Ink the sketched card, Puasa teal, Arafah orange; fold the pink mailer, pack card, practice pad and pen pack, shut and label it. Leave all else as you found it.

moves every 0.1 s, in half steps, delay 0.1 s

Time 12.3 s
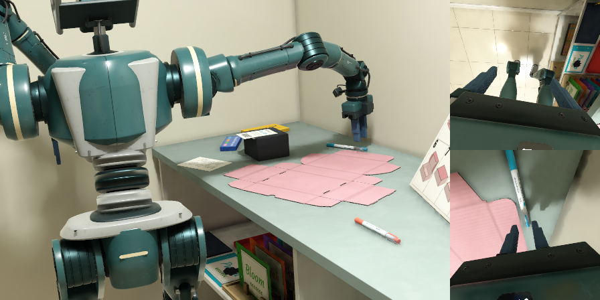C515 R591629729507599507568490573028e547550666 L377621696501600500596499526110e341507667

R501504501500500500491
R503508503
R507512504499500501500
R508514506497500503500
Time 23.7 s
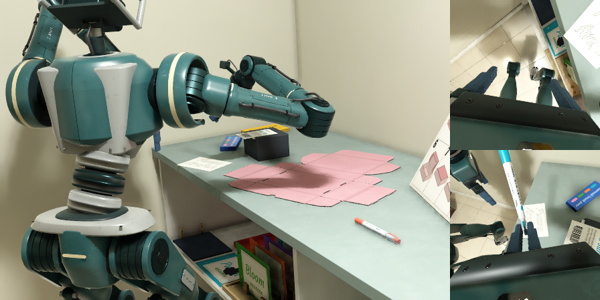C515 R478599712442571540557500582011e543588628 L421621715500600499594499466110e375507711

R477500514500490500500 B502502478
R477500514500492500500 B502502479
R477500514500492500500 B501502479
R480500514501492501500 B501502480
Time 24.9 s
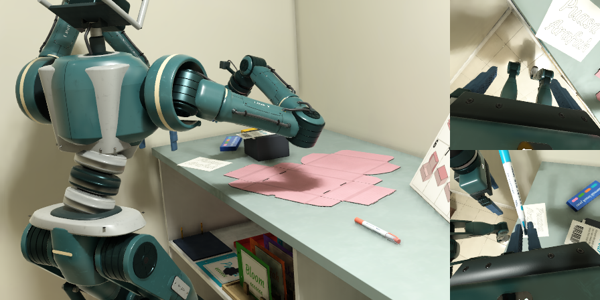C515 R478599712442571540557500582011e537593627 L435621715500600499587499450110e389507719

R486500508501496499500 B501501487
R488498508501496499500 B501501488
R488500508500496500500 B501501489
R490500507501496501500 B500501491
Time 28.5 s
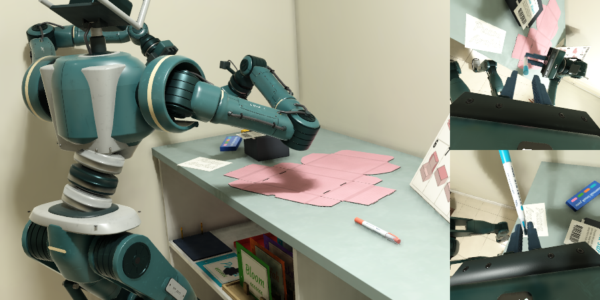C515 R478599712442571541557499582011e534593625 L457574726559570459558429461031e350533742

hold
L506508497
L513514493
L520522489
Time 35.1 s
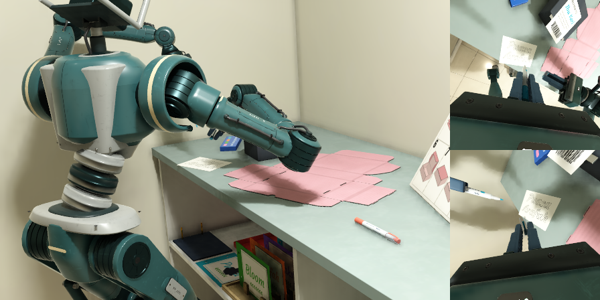C515 R477612707454562564578562495011e531603607 L460593734525595480573468440011e374524741

R497514497488524514500 L505528509507502510500
R497516500487524515500 L505526509507502510500
R497518500488524517500 L507524510508502509500
R496520498490524515500 L505526509508502509500e531496492
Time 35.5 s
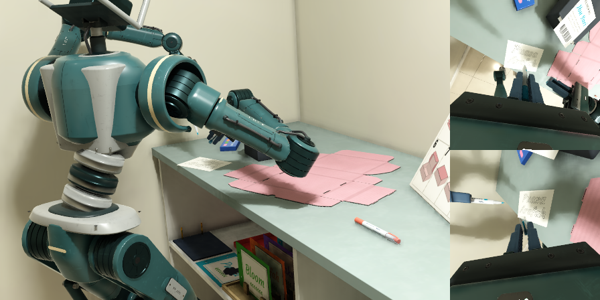C515 R477616707459563566567570475011e529606606 L461599736518597485574476437011e380524740

R496520501490522512500 L506526506508502509500
R497512503494514508500 L504516504
L501506501501500501500
hold
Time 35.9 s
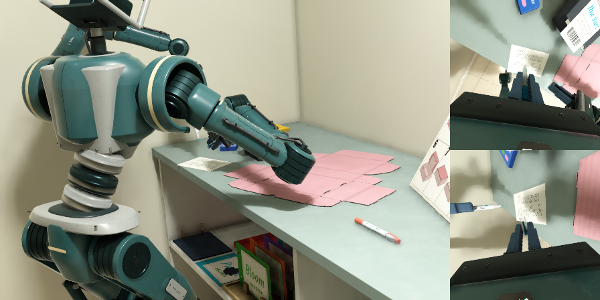C515 R476619707463563568557573463011e527609606 L462603737513599489574483435011e384524739

hold
Re506492500
Re518472502
R500500500e530454502
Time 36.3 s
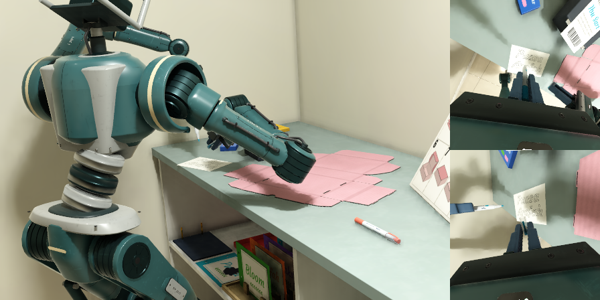C515 R476619707463564568558573463011e529606606 L462603737513599489575483436011e384524739

Re531448504
Re528448504
Re524448505
Re522448506
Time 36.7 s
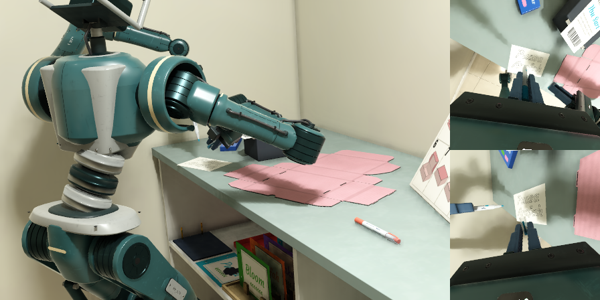C515 R476619707463563568558573463011e536595606 L462603737513599489575483436011e384524739

Re521450508
Re517452509
Re514452509
Re510462507
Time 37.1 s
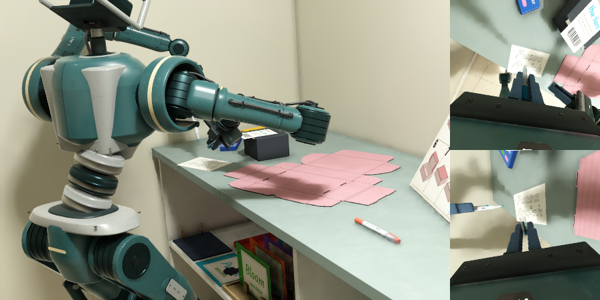C515 R476619707463563568558573463011e540584608 L462603737513599489575483436011e384524739

hold
hold
R500500500
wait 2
R497512503494510506500 L503510503503502506500e510510504
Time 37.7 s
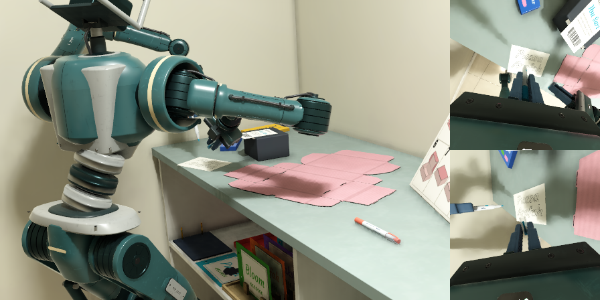C515 R476619707463564568558573463011e540582608 L462603737513599489575483436011e384524739

R494526506490522512500 L504522507505502509500e521520508
R493534510490526515500 L507526510508502509500e525518503
R490538510490524515500 L507526507508502509500e528510498
R491538508488524514500 L507526507508502509500
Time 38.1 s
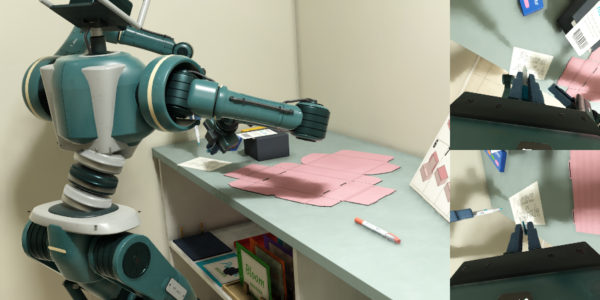C515 R475625709467565569544575450011e538589611 L463607739507600494574490434011e390528740

R491536508488524514500 L505526509508502509500
R493530507491520511500 L504522507507502507500
R494522506494514508500 L503516506504500504500
R497512503
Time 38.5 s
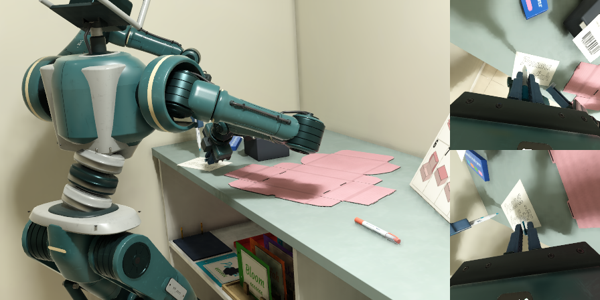C515 R473632710472567568528574439011e535595614 L465613740501600499574498432011e395529739

L501502501501500501500
R500500500500500500500
hold
hold
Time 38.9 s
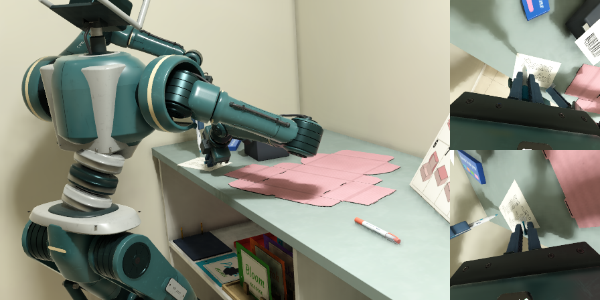C515 R473633710472568568526574438011e535596614 L465613741500600500574500433011e395529739

R501500499
R501502499
R501506499
R500506500
R500506500
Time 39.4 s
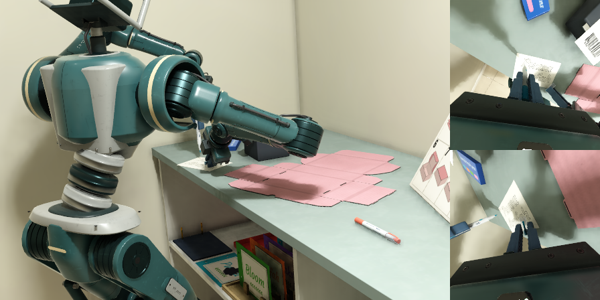C515 R473634710472568568526574438011e535596614 L465613741500600500574500433011e395529739

R500508500
R501508499
R500506500
R500506500
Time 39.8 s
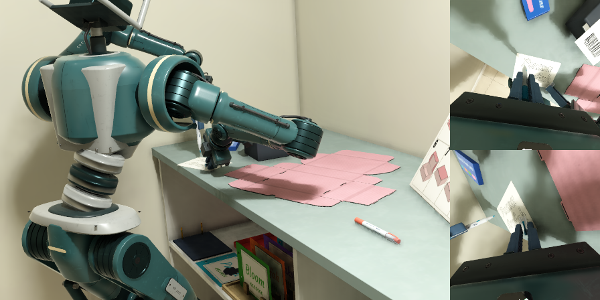C515 R473636710472567568526574438011e534597613 L465613741500600500574500433011e395529739

R500506500
R500506500
R500508500
L500500500
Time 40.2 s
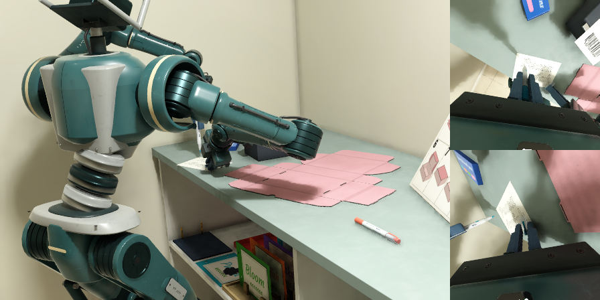C515 R473636710472567569526574438011e534597613 L465613741500600500574500433011e395529739

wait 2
L501502501
L504506504
L506510503
L507510502
L507512502
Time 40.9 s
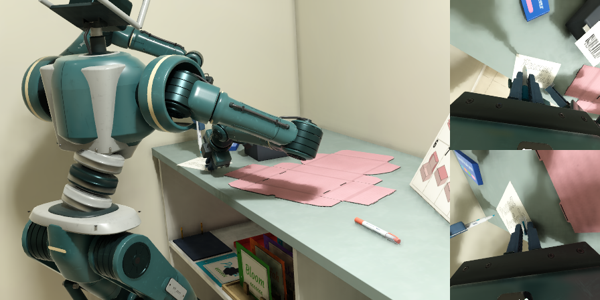C515 R473636710472567569526574438011e534597613 L466615741500600500574500433011e397530739

L506512503
L504510504
L506508503
L504506502
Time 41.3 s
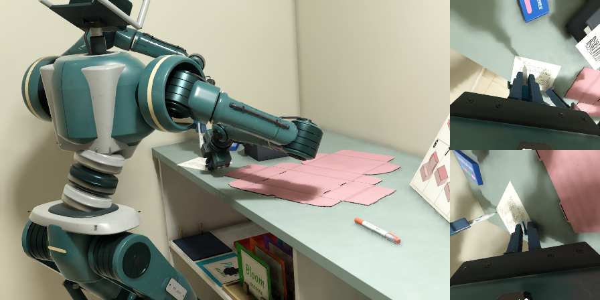C515 R473636710472567569526574438011e534597613 L467617742500600500574500433011e398532739

L500506500
Le496514507
L500504500
L501504501
